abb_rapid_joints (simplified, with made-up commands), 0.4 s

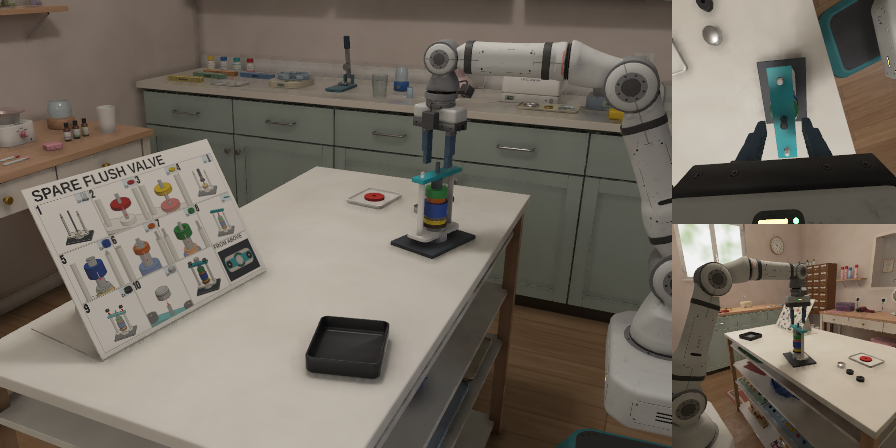R joints 1 16 75 0 89 -68, 576 -9 199, 0 0 -100, -92 39 0, 46. Torso joints 245. Base. Camera 261 1426 597, 34 -87 -35, -93 -36 0
MoveAbsJ [0.9,15.9,74.9,0.0,89.2,-67.8], v10, fine, tool0;
g_MoveTo 45.9;
Set_torso [245.3];
Set_base [0.0,0.0,0.0];

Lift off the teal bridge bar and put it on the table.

MoveAbsJ [1.1,15.6,77.7,-0.1,86.8,-67.9], v40, fine, tool0;
